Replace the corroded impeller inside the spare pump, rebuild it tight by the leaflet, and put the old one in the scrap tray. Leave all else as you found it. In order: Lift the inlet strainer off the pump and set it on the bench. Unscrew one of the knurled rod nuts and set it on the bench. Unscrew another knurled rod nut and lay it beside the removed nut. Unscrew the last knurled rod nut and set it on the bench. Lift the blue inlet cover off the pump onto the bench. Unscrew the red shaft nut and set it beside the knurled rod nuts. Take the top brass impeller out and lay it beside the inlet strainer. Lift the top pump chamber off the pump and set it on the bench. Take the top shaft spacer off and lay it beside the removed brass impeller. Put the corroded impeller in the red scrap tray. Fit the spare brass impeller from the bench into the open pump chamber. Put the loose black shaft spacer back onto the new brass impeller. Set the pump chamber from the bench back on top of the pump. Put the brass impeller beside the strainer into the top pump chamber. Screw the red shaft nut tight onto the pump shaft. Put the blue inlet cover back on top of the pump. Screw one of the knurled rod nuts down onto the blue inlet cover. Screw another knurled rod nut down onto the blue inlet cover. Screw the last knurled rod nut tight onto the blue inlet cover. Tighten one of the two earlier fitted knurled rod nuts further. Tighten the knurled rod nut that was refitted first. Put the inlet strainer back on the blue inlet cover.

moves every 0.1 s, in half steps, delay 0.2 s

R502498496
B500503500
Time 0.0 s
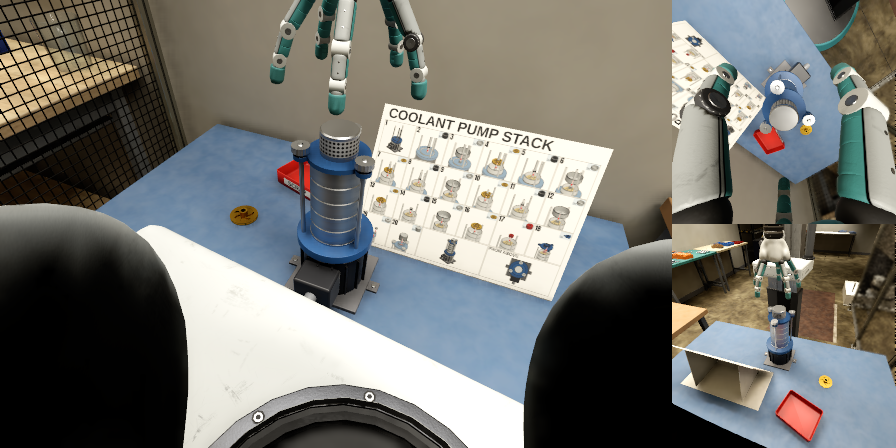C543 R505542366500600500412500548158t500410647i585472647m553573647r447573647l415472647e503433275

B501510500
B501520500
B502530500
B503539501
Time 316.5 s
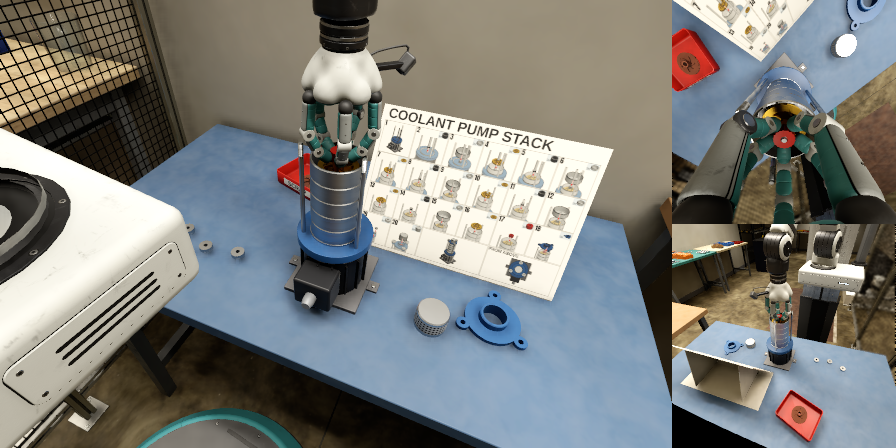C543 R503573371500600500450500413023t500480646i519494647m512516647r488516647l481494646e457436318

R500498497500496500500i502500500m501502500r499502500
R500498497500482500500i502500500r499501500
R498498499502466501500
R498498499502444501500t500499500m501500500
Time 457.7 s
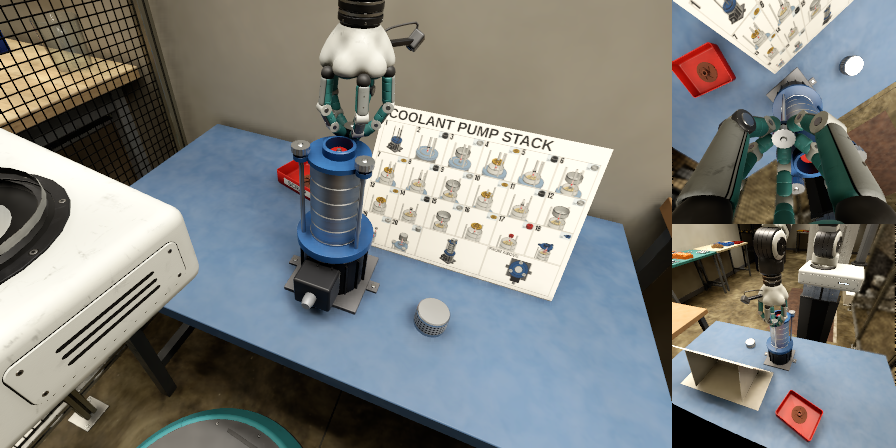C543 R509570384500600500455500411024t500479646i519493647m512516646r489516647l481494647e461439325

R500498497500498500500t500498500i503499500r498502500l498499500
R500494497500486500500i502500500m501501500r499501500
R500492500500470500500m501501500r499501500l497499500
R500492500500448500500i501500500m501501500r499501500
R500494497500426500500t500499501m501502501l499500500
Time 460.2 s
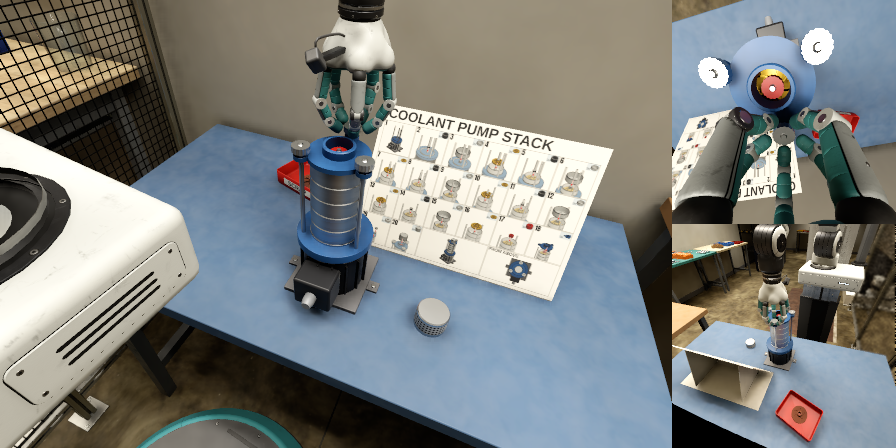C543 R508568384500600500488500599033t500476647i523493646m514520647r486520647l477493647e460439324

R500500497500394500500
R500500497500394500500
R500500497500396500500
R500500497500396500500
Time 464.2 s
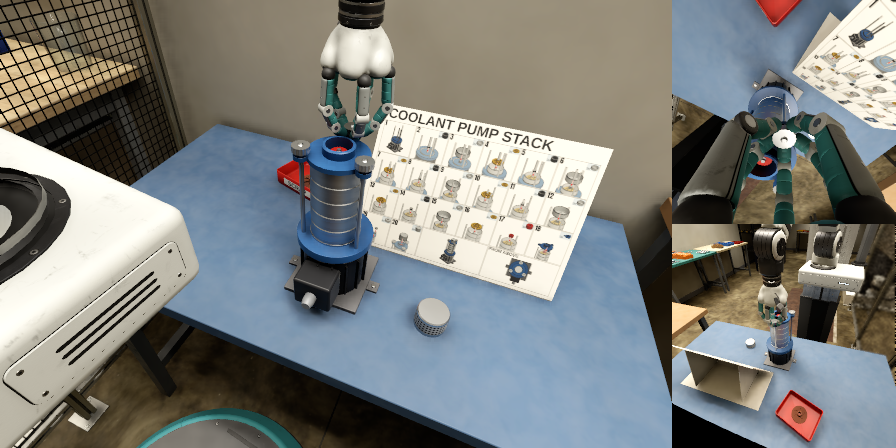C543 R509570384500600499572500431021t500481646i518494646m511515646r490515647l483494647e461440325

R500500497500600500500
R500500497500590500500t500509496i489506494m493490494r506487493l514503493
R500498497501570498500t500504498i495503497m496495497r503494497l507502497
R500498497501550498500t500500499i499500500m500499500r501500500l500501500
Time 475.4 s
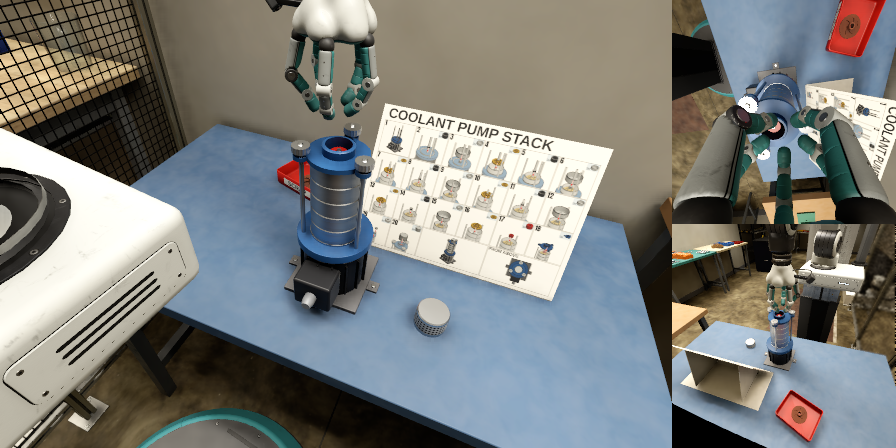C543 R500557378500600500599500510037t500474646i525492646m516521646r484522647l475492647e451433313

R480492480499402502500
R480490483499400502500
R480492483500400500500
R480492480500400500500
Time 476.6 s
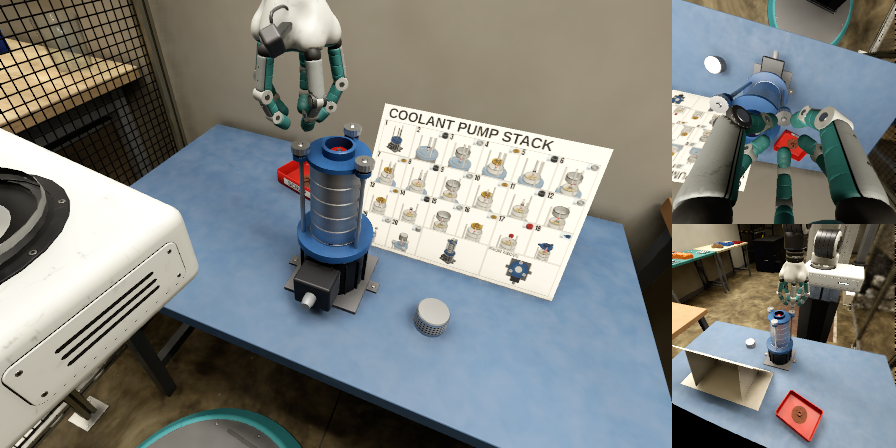C543 R489558369500600500453500588037t500474646i525492646m516521646r485522647l475492647e443431304

hold
hold
R501498498
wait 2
R501512498
R501526498
R501540498
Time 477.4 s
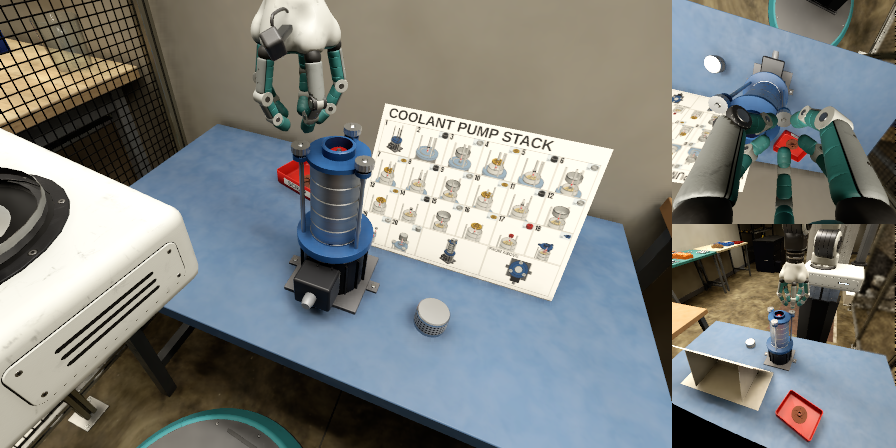C543 R489558369500600500453500588037t500474646i525492646m516521646r485522647l475492647e443431304

R501544498
R501538498
R500524497t500501500i499501500m499499500r501498500l502500500
R500514497t500504500i496502500m497496500r503496500l505501500
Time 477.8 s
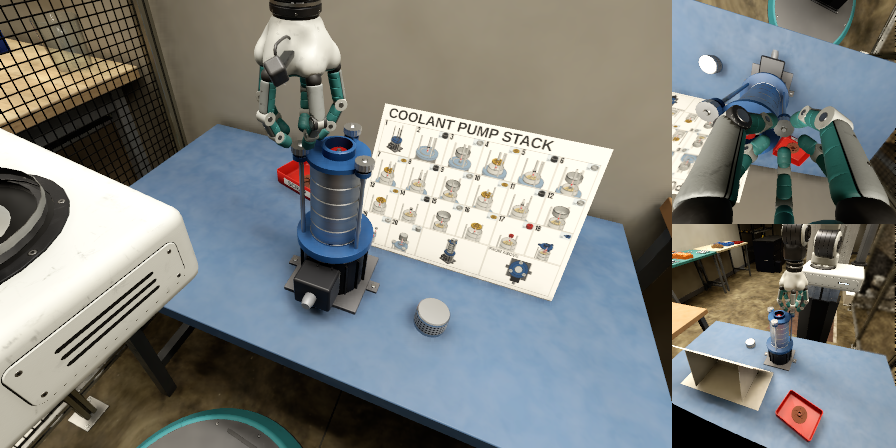C543 R489566369500600500453500588036t500474646i525492646m516521646r485522647l475492647e447432309

R500508497r503496500
Rt500504500i496501500m497496500r503495500l502500501
Rt500504500i495501500m497496500r503495500l497499501
Rt500504500m497496500r503495500
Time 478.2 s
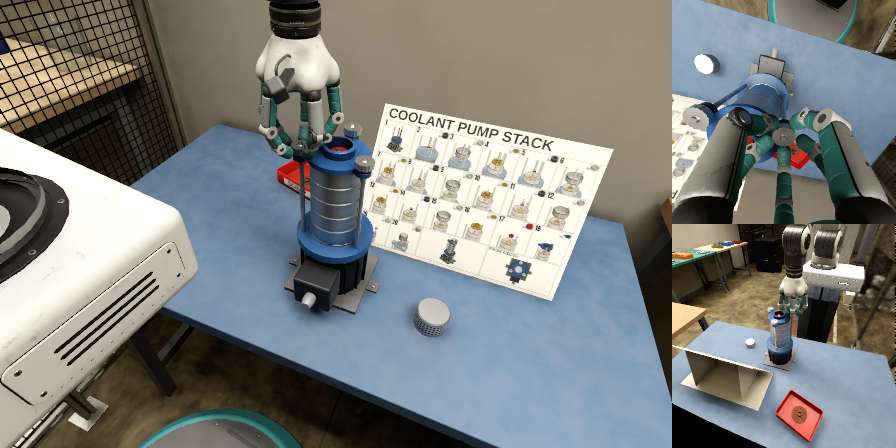C543 R489569369500600500453500588030t500477646i523493646m514518647r487519647l481494645e449433312

R500502497t500499500i499500500m498498500r504495500
Rt500503498i496501497m497496497r503496497l503500499
Rt500508496i490504494m494491494r508491493l510503496
Rt500513493i483506490m490486490r511486488l515505492
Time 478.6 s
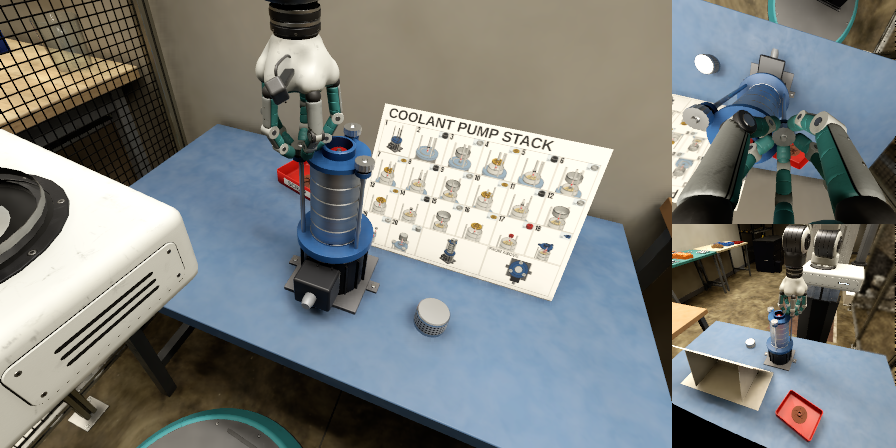C543 R489569369500600500453500588024t500479647i520493647m511516647r488515648l481494645e448433312

R501502496502512501500t500513493i483506491m490486490r511485489l516505492
R500500497502530501500i483505491l515505492
R500500497500554500500t500512494
R500500497499574502500r509485490l515502492
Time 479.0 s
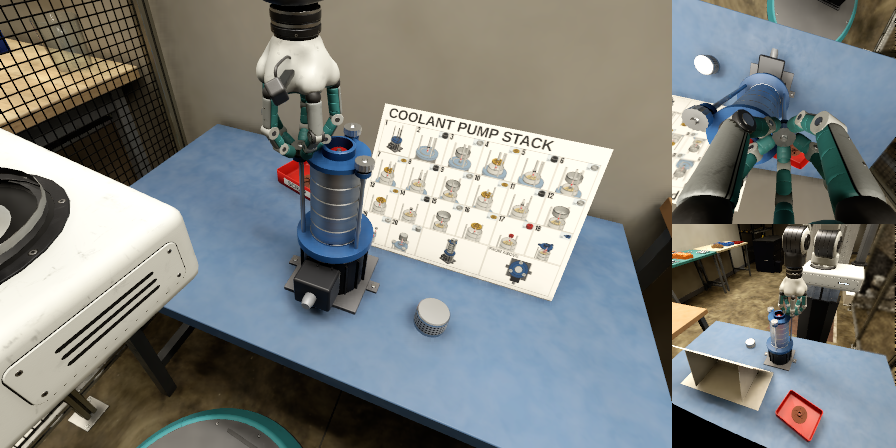C543 R489570369500600500454500589021t500480646i519494646m511515646r490514646l482494645e449433312

R500500497499590502500t500510496i487506493m490489493r507487492l512501494
R500500497500600500500t500512494i484508491m488488491r508484490l515501492
R500500497500604500500
R500500497502606501500
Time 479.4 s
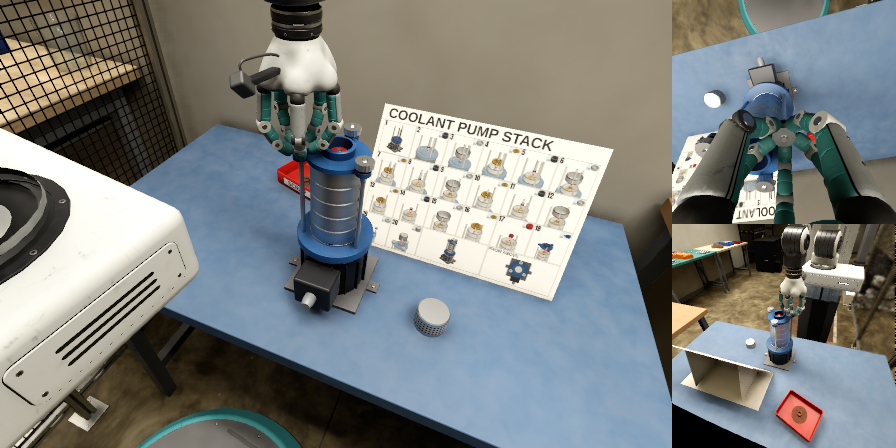C543 R489570369500600500506500600021t500480646i518492646m512514646r491515646l482496645e449433312

R498500499502606501500i485509491m487488491r507484490
R498500499500606500500
R498500499500606500500r505483490l516500492
R498500499500606500500
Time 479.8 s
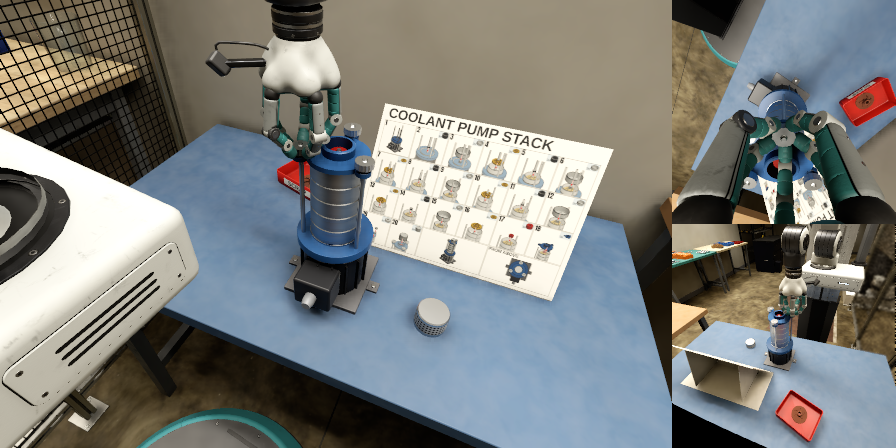C543 R489570369500600500575500566020t500480646i518492646m512514646r492515646l482496645e449433312

R498500499500606500500i486510491m486489490r506482490l517498492
R498500499500606500500
R500500500500606500500i487512492r505481490l517496492
R500500500501606498500m484490491r504481490
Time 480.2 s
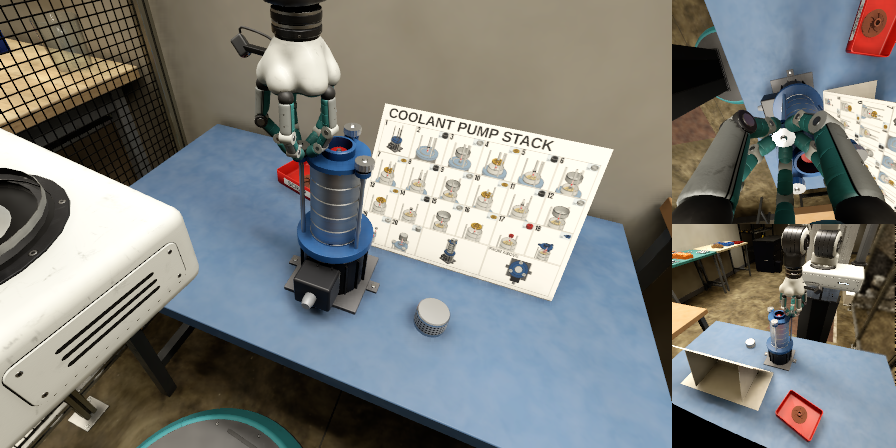C543 R489570369500600500600500504021t500480646i517492646m513513646r491515646l482497645e449433312

R500500500501602498500
R500500500502594501500i488514491m482494491r502479489l518495491
R498500499502578501500i490517492m481495491r500477489l520491491
R498500499500556500500i491518492m480496491r499476489l520489491
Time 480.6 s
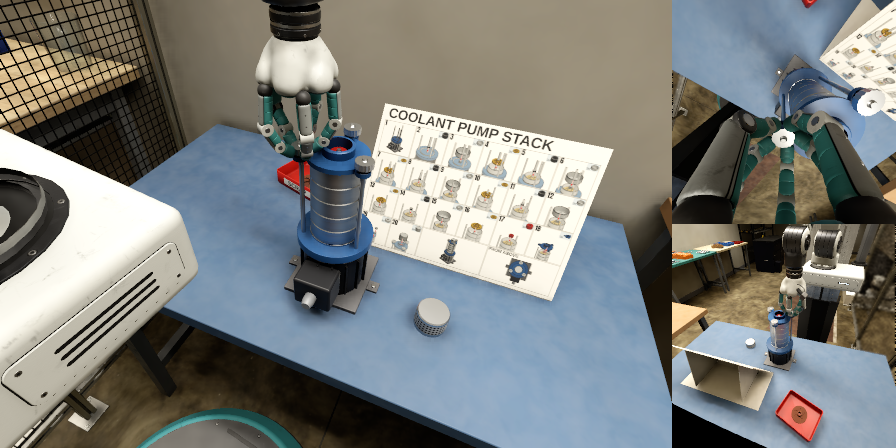C543 R489570369501600500568499426021t500481646i516490645m514511646r494517646l480499645e449433312

R497498500500536500500i490512492m480497492l521490490
Ri490507494m481497492l519499490
Ri490499495m488493492l519504489
Ri490497496l519505489
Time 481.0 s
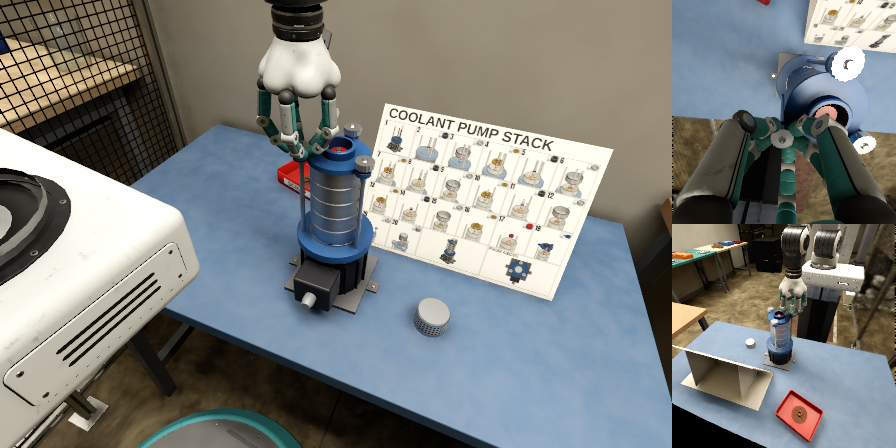C543 R489570369500600500531500405020t500480646i517502644m509514645r495517646l482490646e449433312

Ri490496496m489492493r497477490l519506489
Rt500507497i495498498m493496497r499487495l511503495
Rt500501500i499500500m499500500r500499500l501500500
Rt500499500i500501500m500501500r499500500l500499500
R497500500500502500500i500500499r498500500l500499500
Rt500499499i500499499m499500499l499498499
Rt500498499i501499499m499500499r498499499
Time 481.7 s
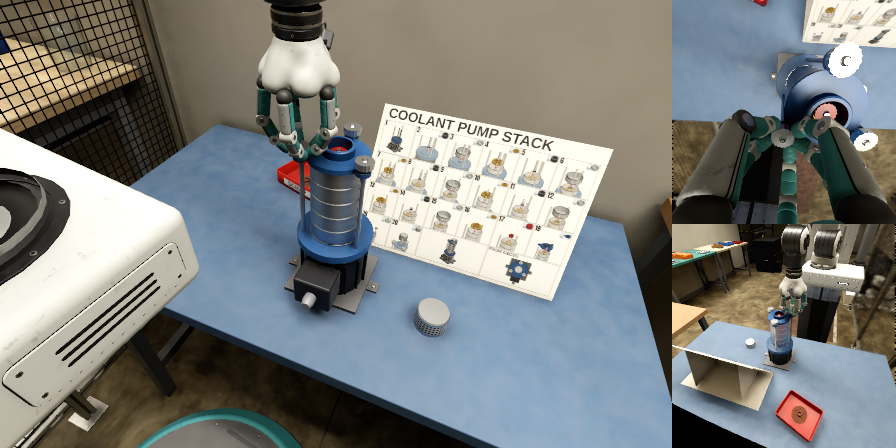C543 R489570369500600500529500404023t500479647i518502645m510515646r496519646l481491646e449433312

Rt500497500i502498500m500501499r497500499l498499499
R500498500t500498500m500502499l498499500
R500498500t500500501l500500501
hold
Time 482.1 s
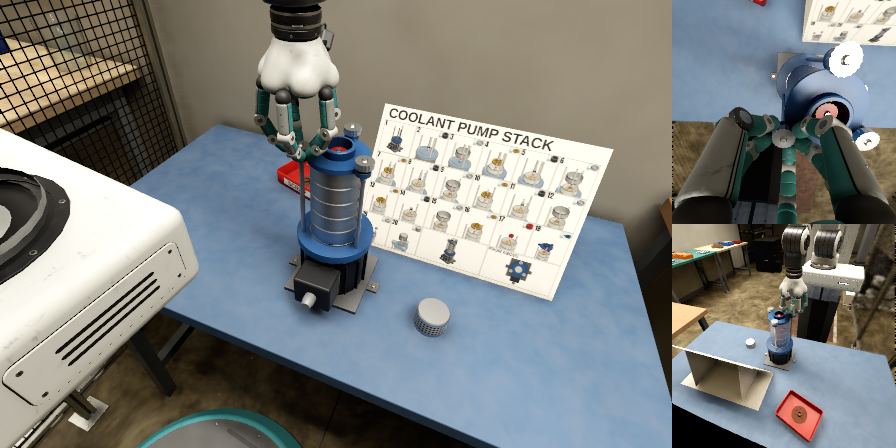C543 R489570369500600500528500404027t500477646i520503644m511517646r494520646l480490646e449433312

Ri501498500m499500500r501500500l501500500
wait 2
R501486498i501499501m500499500
R500474497t500499499i501500501r499500500l499500500
R500472497500494500500t500498499i501500500m501501500r499501500l498499500
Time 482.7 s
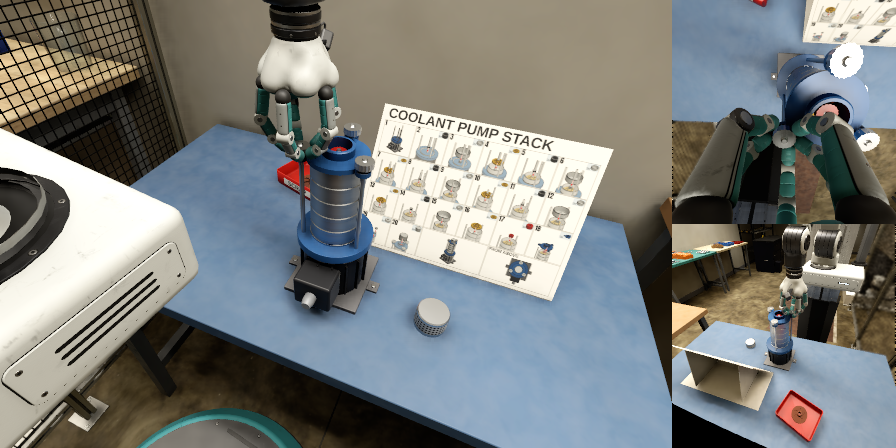C543 R489570369500600500528500404028t500477647i521500644m511519646r493521646l480489646e449433312

R500474497500484500500t500498500i502498501m503503501r496502501l497500501
R505474497500458500500t500498501i502495502r494502501l497502501
R510472495500432500500i502494502m503502501r494501501
R515476492500416500500t500499500i502495501r496500500l498502500
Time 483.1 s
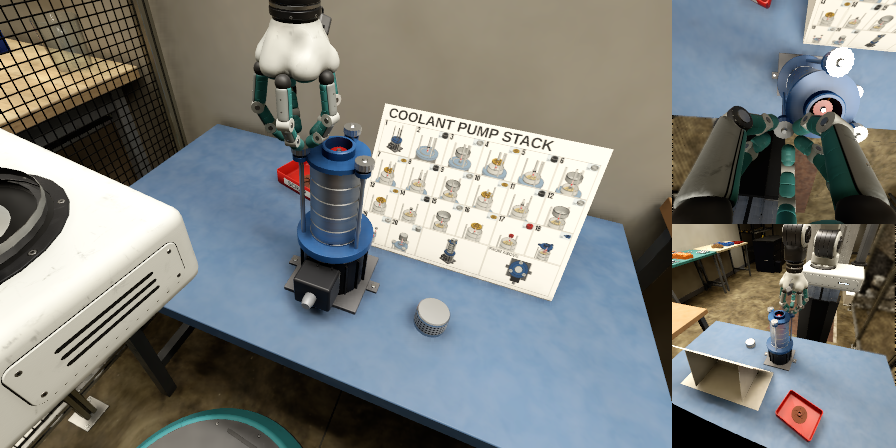C543 R489564369500600500534500406031t500475646i523500644m512519646r491521646l478489646e446432308

R520480489500406500500
R526484488500404500500i501498500m501501500r499500500
R529488488500404500500r499500500
R527490487500406500500
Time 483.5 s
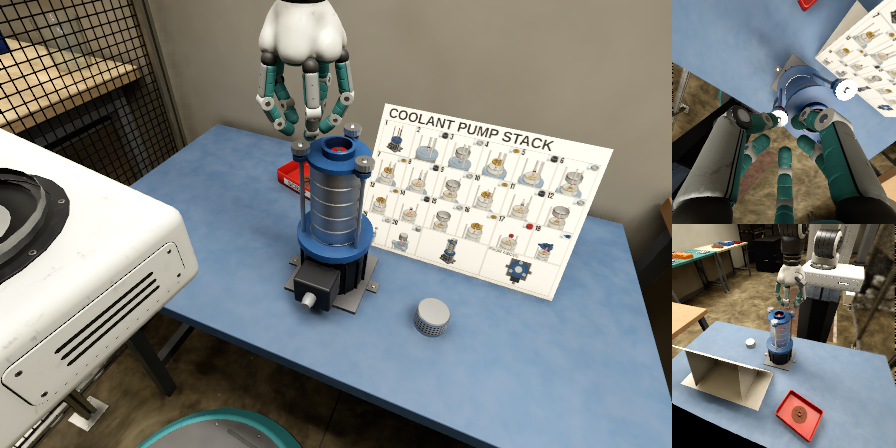C543 R492559368500600500581500441036t500474646i525493646m515521647r486522647l476491647e445431305

R527490487500406500500
R526490488500406500500
R527492487498406499500
R527492487498406499500
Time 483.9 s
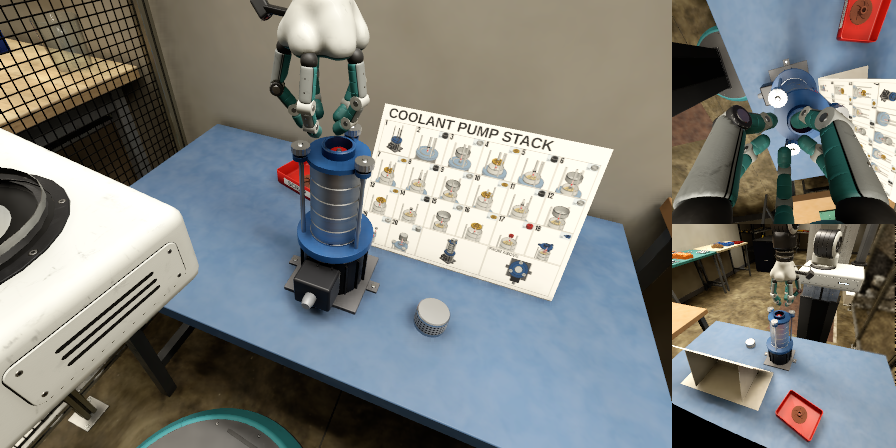C543 R498557366500600501600500508037t500474646i525492646m515522647r485522647l475491646e445431305

R527490487500406500500
R527490487500406500500
R529490488500406500500
R526492488500404500500
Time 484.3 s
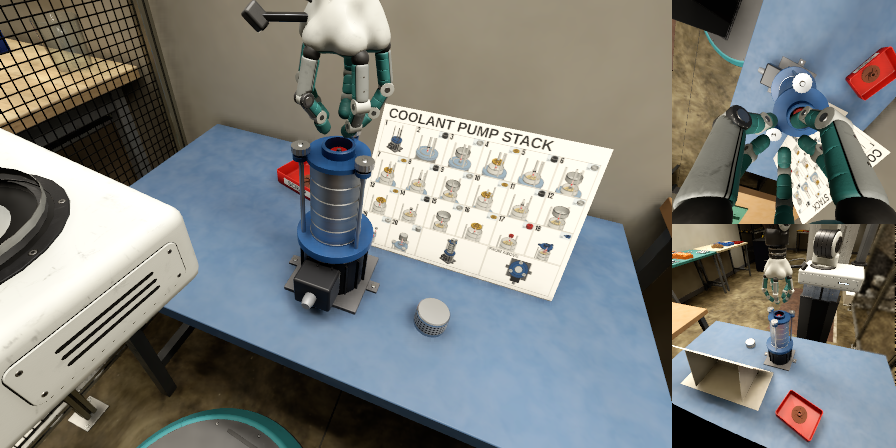C543 R503555363500600500570500571037t500474646i525492646m515522647r485522647l475491646e447431305

R526500488498406499500
R526506488498412499500
R519514490500436500500
R508520494500466500500
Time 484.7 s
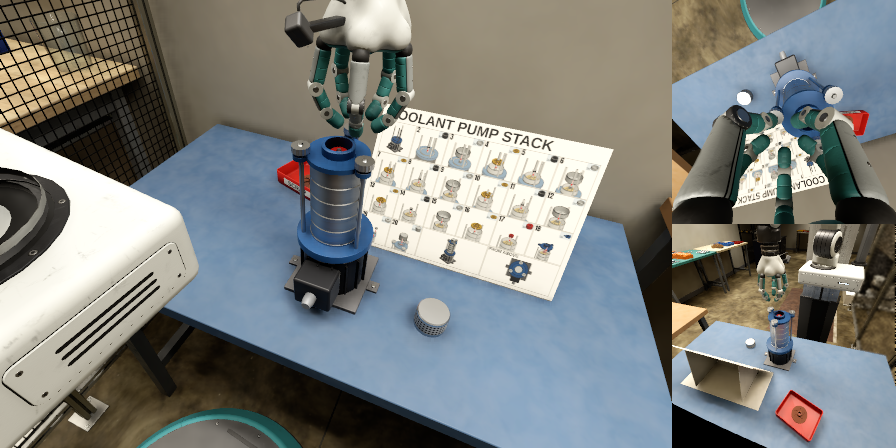C543 R509554361500600500507500600037t500474646i525492646m515522647r485522647l475491646e449432305

R503514497500488500500
R500504497
R500498497501500498500
hold
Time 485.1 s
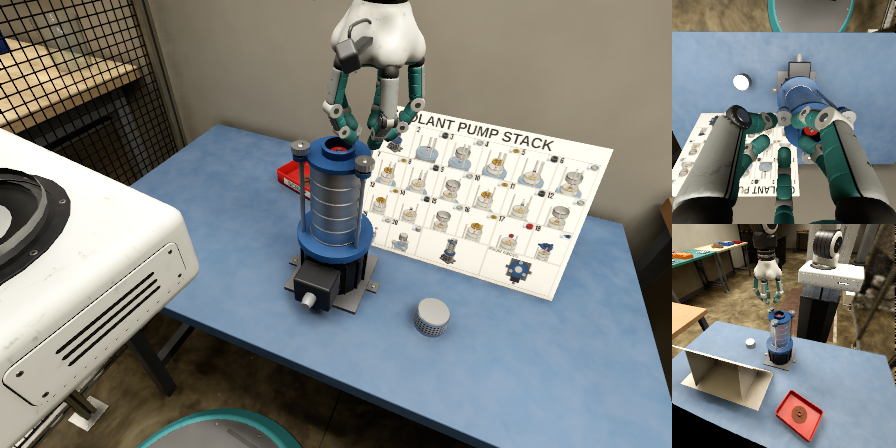C543 R512558360500600500475500597037t500474646i525492646m515522647r485522647l475491646e452433307

hold
hold
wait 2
R500508497
R500516497
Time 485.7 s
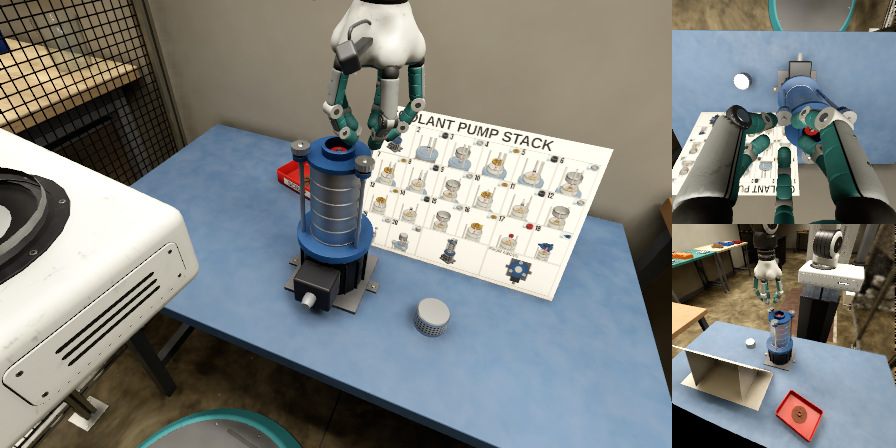C543 R512558360500600500475500597037t500474646i525492646m515522647r485522647l475491646e451432307

R500528497
R500536500
R498536499
R500530497
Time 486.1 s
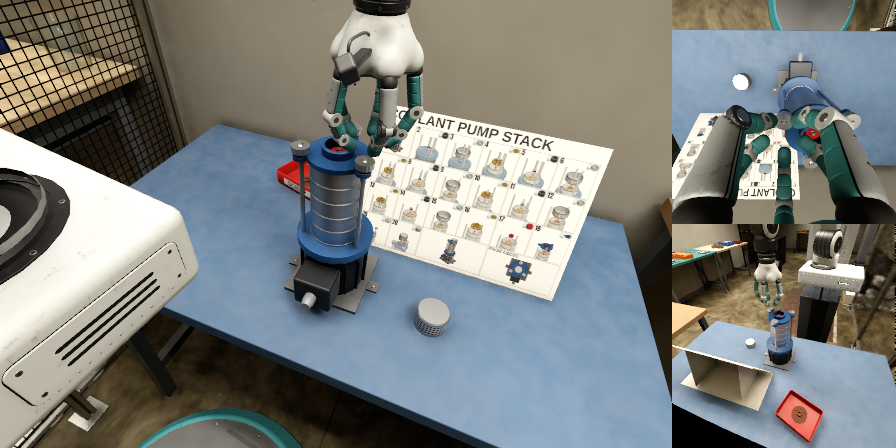C543 R512560360500600500475500597037t500474646i525492646m515522647r485522647l475491646e453433309

R500522497500500500500
R500514497t500501500i499500500m499499500r501498500l501501500
R500510497t500504500i496501500m498496500r502496500l504502500
R498506499m498497501
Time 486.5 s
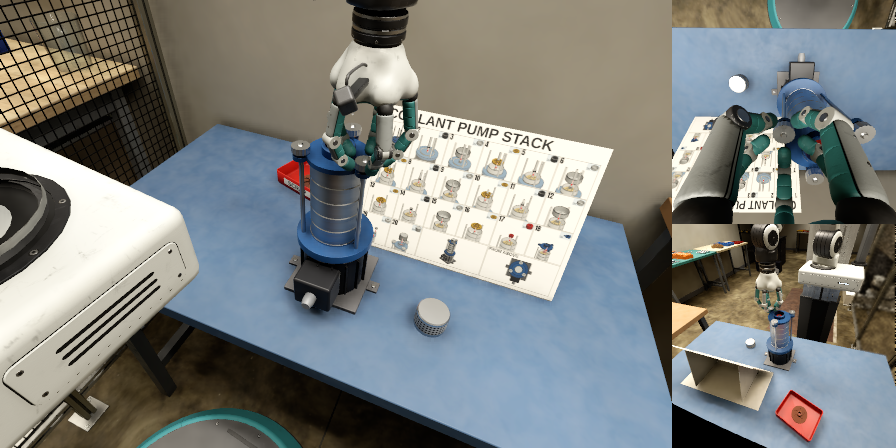C543 R512568360500600500475500597037t500474646i525492646m515521646r485522647l475491646e457434312

Rt500504500i496501500m498498501r503496500l505502500
R500500500t500504500i495501500m497498501r503496500l505501500
Rt500504500m497497500r503496500l505501500
Rt500499500i495501500m500501500r503496500l501500500
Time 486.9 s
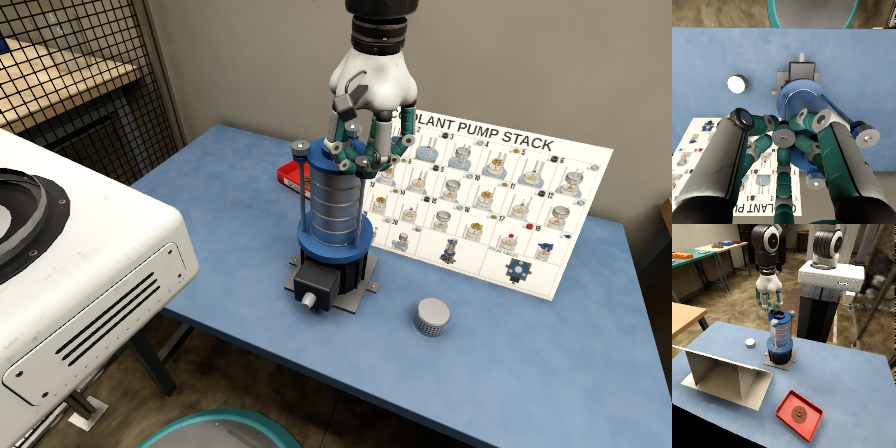C543 R512570360500600500475500597027t500478646i522493646m513516646r487518647l479493647e458435313

R500500497t500501499i498501499m498499499r501498499l502501499
Rt500506497i492503496m494493496r505493496l509503496
R500500497500502500500t500512494i486505491m490487492r509488491l516505491
R500500497500514500500t500513494i482506490m488484490r511485489l519506489
R500500497500530500500i483505490
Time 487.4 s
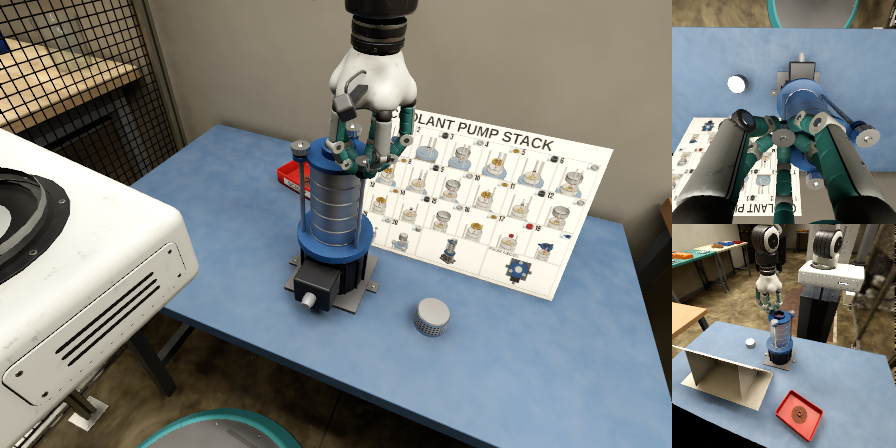C543 R512570360500600500475500597023t500479646i519494647m512515647r489515647l481494647e458435313

R500498497500552500500t500512494
R500498497500572500500m488486490
R500500497500590500500i484507491m487487490r509485490l518504490
R500500497500600500500
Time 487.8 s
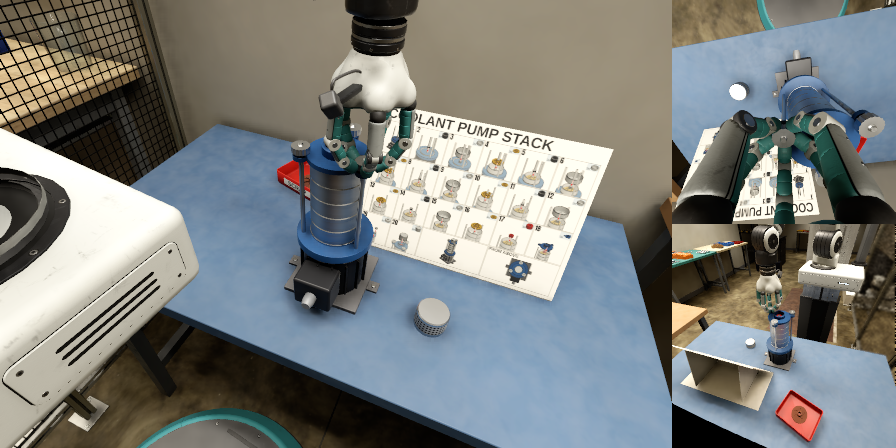C543 R512570360500600500498500600021t500481646i518493646m512513646r490515646l482495646e458435313

R500498497500604500500
R498498499500606500500
R498498499500606500500
R498498499500606500500
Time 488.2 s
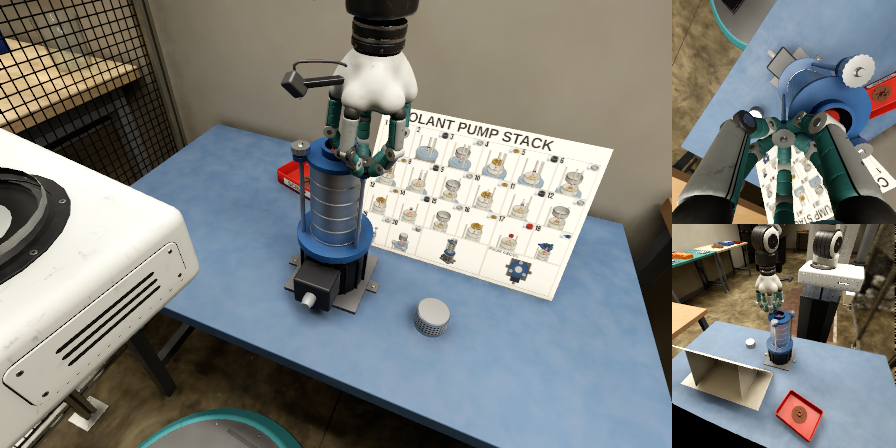C543 R512570360500600500564500577021t500481646i518494646m511514647r490515646l482495646e458435313

R498498499500604500500m487486489r509485490l518503490
R498500499500606500500i486510491m486487489r507483490l519501490
R498498499500606500500
R498498499500606500500i485510490m486488489l519500490
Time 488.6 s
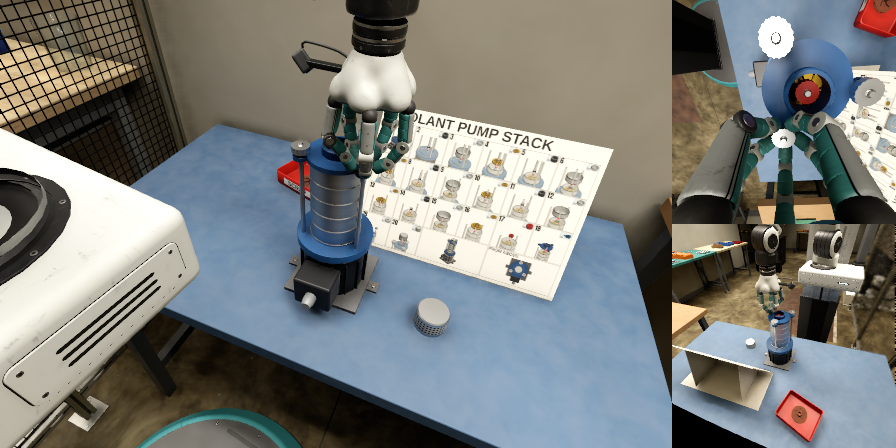C543 R512570360500600500600500509021t500481646i517492646m512513646r491516646l482496646e458435313

R498498499500606500500
R498498499500606500500
R500498500500602500500i486512490m484489490r504482490l520497490
R500498500500594500500
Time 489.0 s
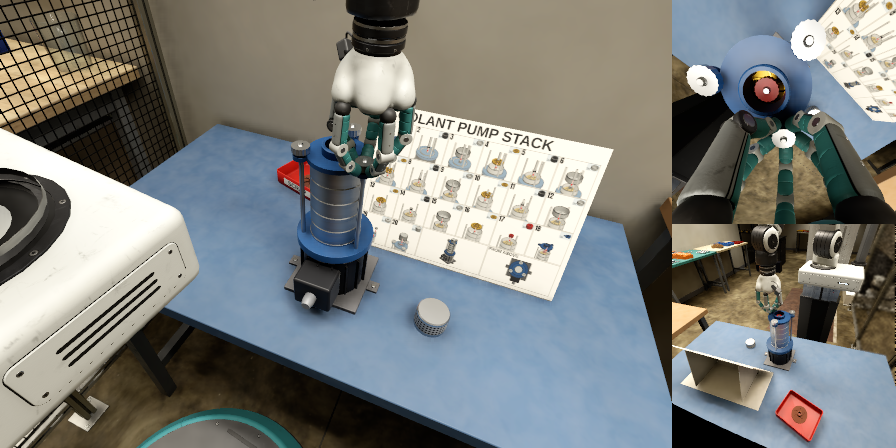C543 R512570359500600500576500436021t500481646i517492646m513513646r492516646l482497646e458435313

R498498499500578500500i489516491m481493490r500478490l522490489
R498498499500556500500i490518491m480494490l523488489
R498498499501534498500i491520491m479495490r498477490
R498498499500516497500m478496491
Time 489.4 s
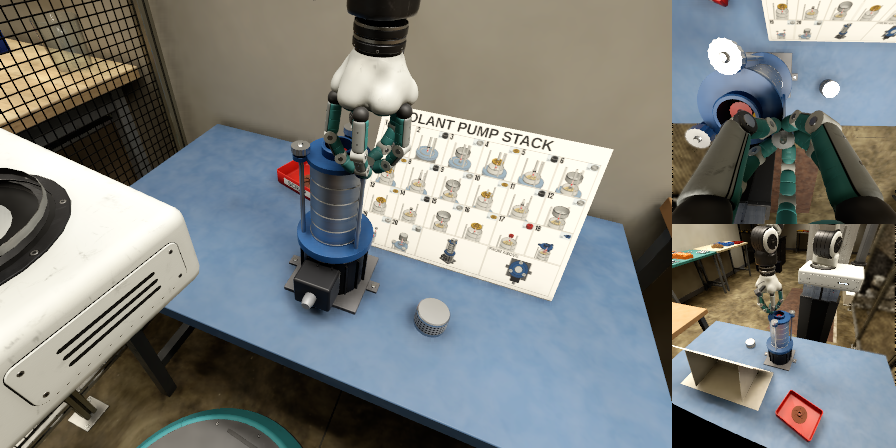C543 R512570360499600500520500402021t500481646i514489645m515510645r495518646l481501646e458435313

R497498500500506500500
Ri489513492m481495491r500478489
R496498502500502500500i489505494
hold
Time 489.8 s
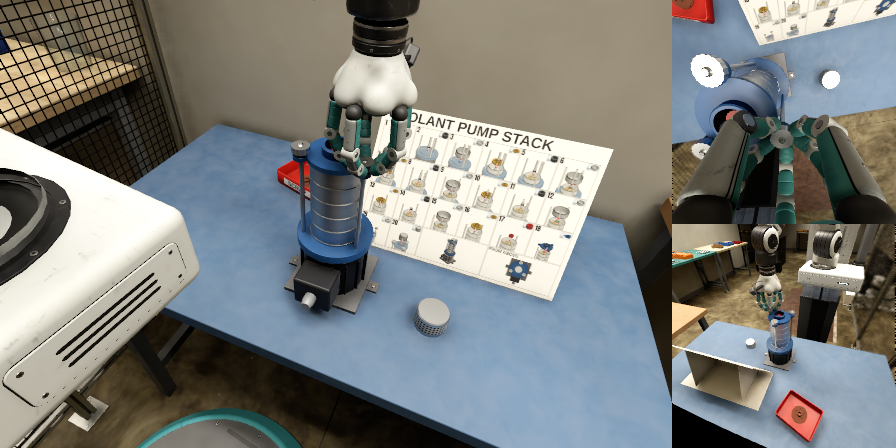C543 R513570359500600500505500400020t500480646i517500644m512512646r492516646l480497647e458435313

R497498503i490497496m492490493r501481491
Rt500508496i495498498m496495496r502490495l513497494
Rt500501500i499500500m500499500r500499500l501500500
Rt500500499i501500500m500501500r500501500l499500500
Rt500499500m500501500r499500500
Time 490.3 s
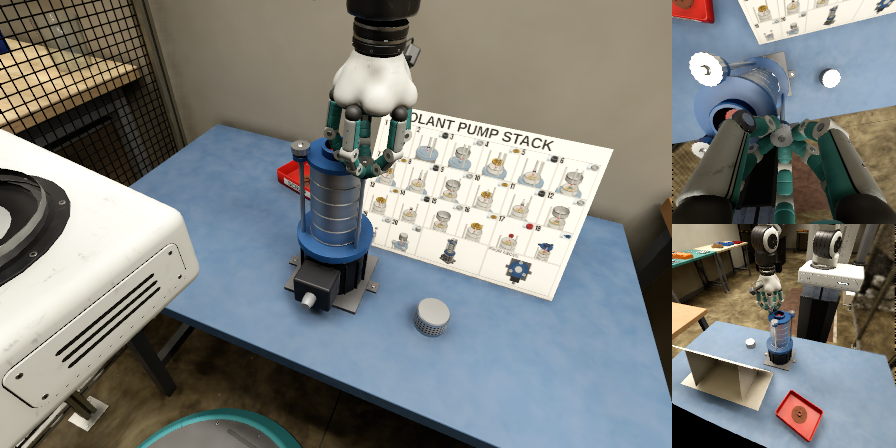C543 R512570359500600500504500400021t500478647i517505644m505516645r491515646l480496647e458435313

Ri501499499r499500499
Rt500499500m500500499r498499499l499498500
Rt500497500i502497500m501501499r497501499l497498500
Rt500498500i502497500m501501499
hold
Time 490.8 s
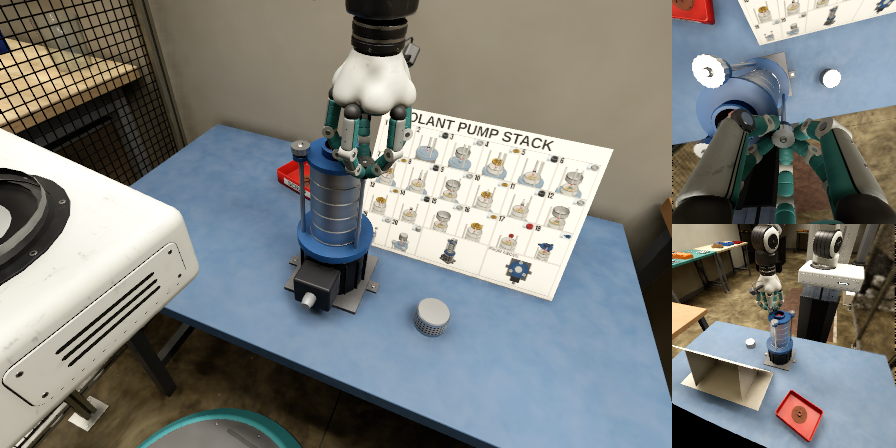C543 R512570359500600500504500400026t500477647i519506643m507518646r490518646l478496647e458435313

Rm500501499
Rm500500499
Ri500501500
Ri499501500m500499500
hold
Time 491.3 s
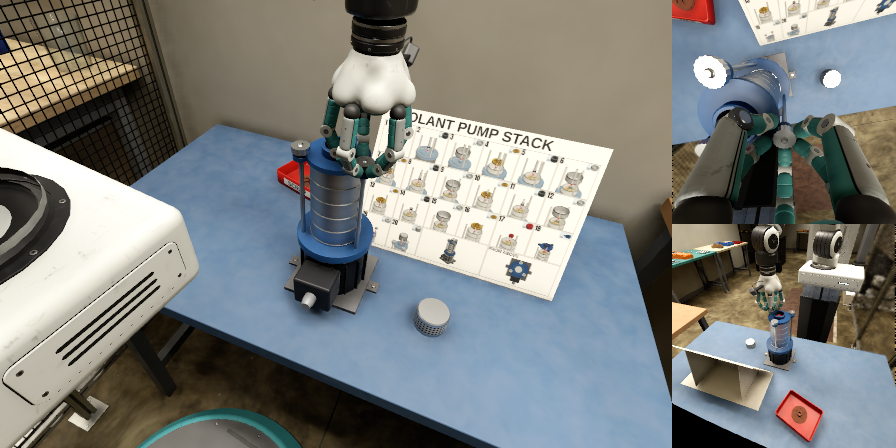C543 R512570360500600500504500400030t500475647i521504644m508520645r488519645l476494647e458435313

hold
R500486497
R500474497500498500500t500499500i501500500m500501500r500501500l499500500
R503464497500492500500t500495500i506493502m506504501r496504501l496498500
R508462494500482500500t500492500i510489503m510507502r494507501l493496500
R529468485500460500500t500490500i512488503m512509502r492509501l491495500
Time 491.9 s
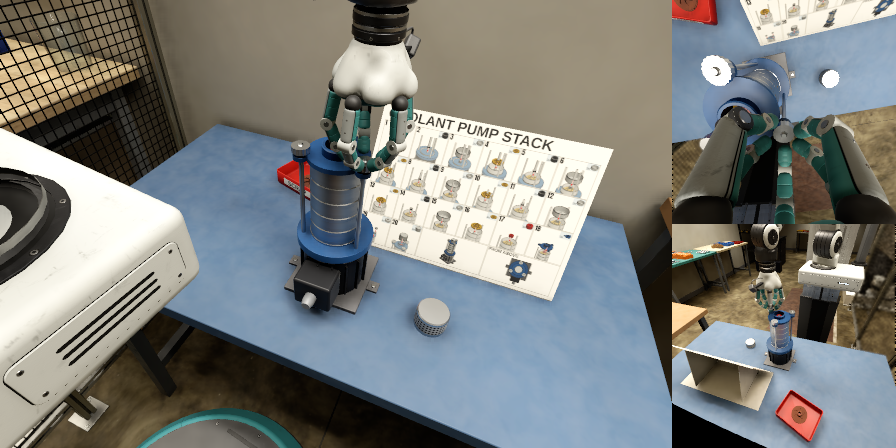C543 R512566360500600500505500400030t500475647i521504644m508520645r488519645l475494647e456434311

R553480475500438500500t500489500i512491501m510510501r492510501l489495500
R571494466500424500500t500489500i512493500m509510500r492510500l489496500
R580504463500418500500t500490500i511495500m508509500r493509500l489496500
R580510463500416500500i508496500
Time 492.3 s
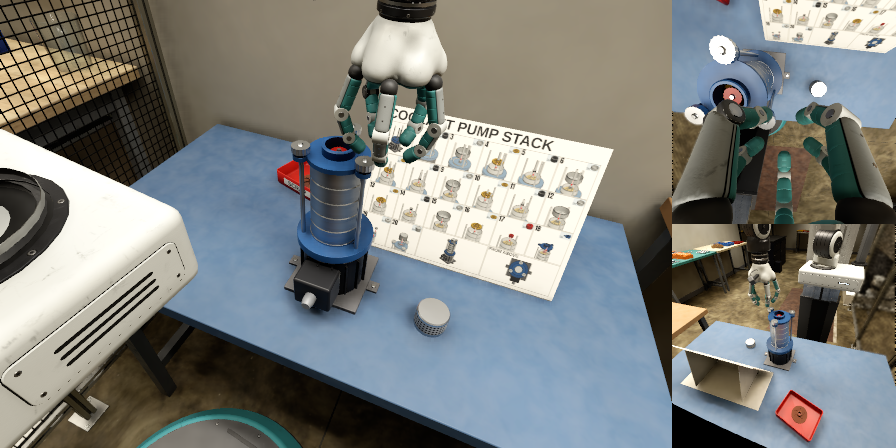C543 R520561356500600500540500408057t500462647i534491647m520530647r479529647l465489647e456434309

R578514464500414500500r497504500
R571524466498412499500
R560536470500410497500
R548552475501408498500
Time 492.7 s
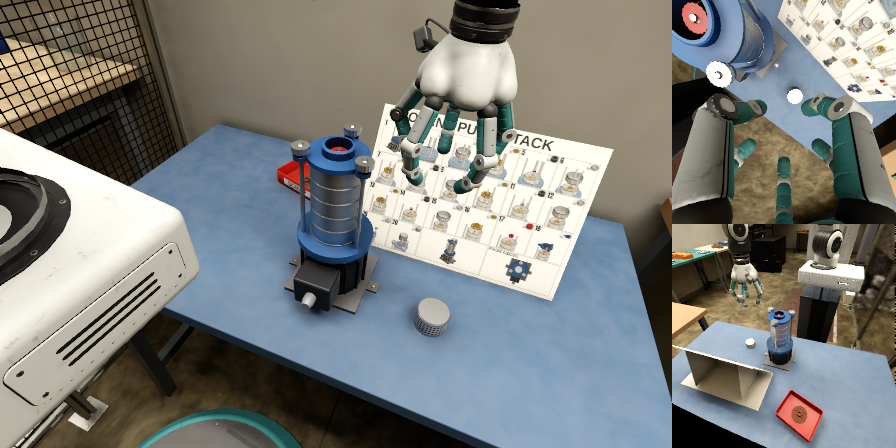C543 R538564348499600500587501450075t500455647i544486647m527537647r473537647l456486647e466437310

R537570482500404500500
R525586487498402499500
R511596494500406497500
R500600497501410498500
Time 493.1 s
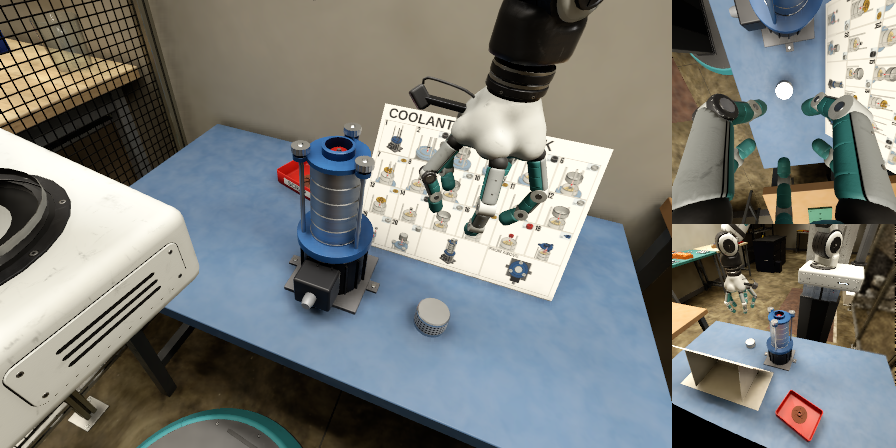C543 R548577344499600500598501518076t500454647i544486647m527537647r473537647l456486647e479443313

R498602499501412498500
R498602499501412498500
R498602499500412500500
R497596497500416500500
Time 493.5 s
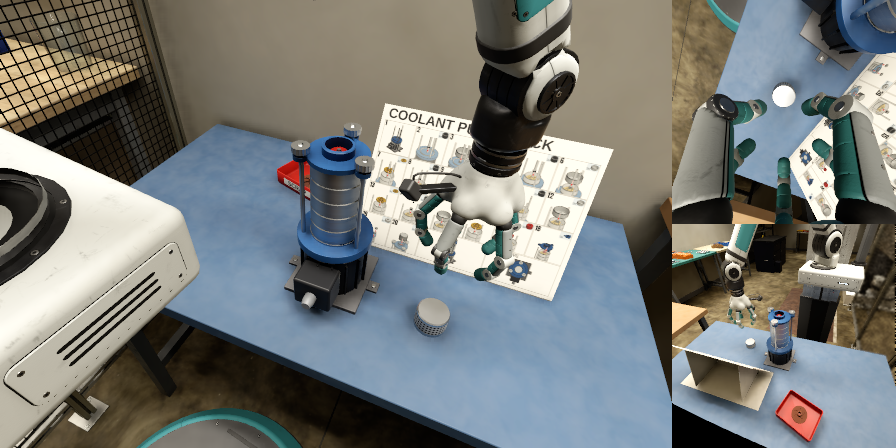C543 R549597343500600500571500570076t500454647i544486647m527537647r473537647l456486647e491454318

R497584497501428498500
R497566497501442498500
R498542499500460497500
R498524499500476497500
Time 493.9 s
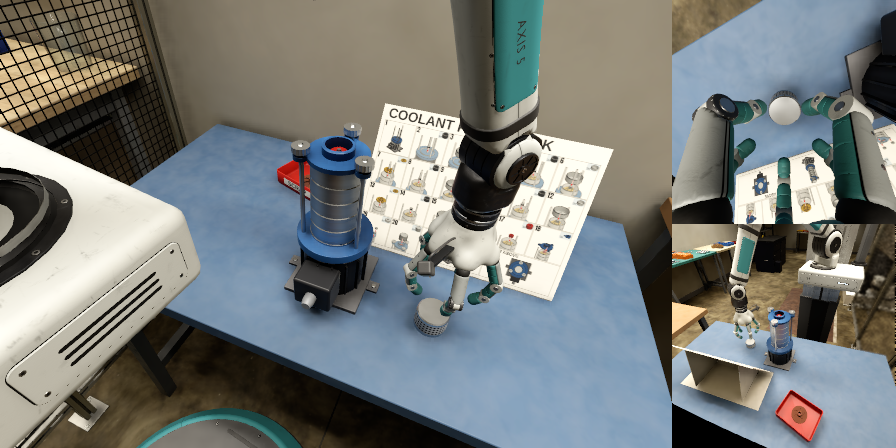C543 R548620343499600500512500599076t500454647i544486647m527537647r473537647l456486647e502467323

R497510500
hold
hold
hold
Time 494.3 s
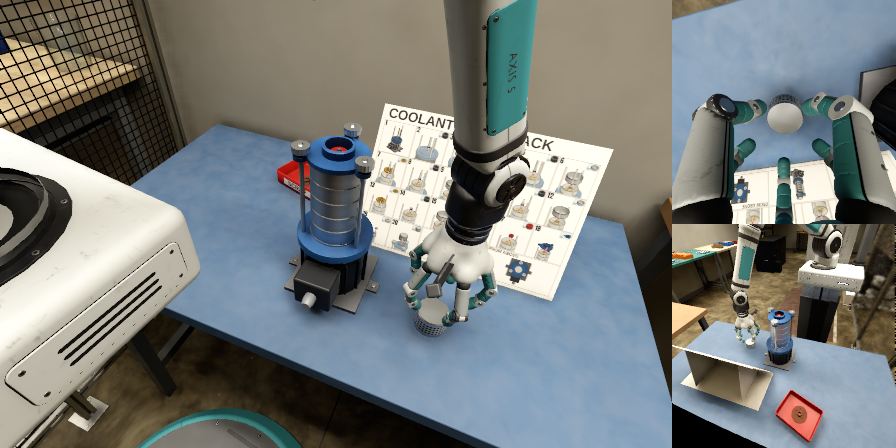C543 R548625343500600500496500600076t500454647i544486647m527537647r473537647l456486647e505472324

hold
hold
R497498500
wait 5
R497506497
R497516497
R497528497
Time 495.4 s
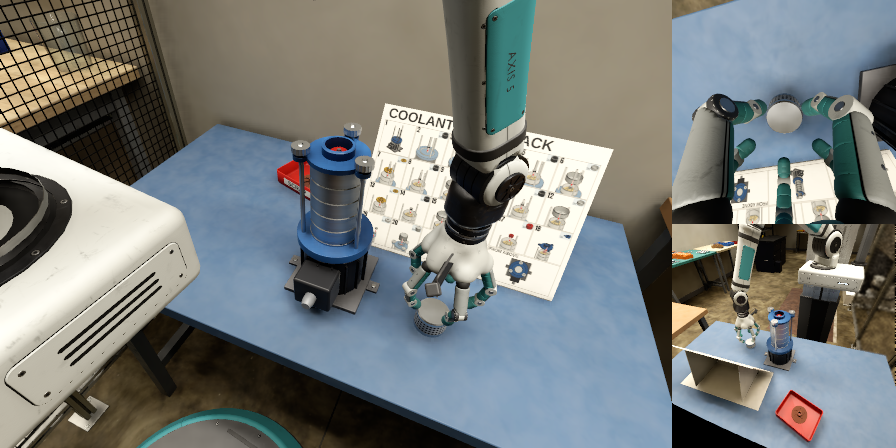C543 R548625344500600500497500600076t500454647i544486647m527537647r473537647l456486647e505472324

R498538499502500501500
R498540499
R497536497
R498526499
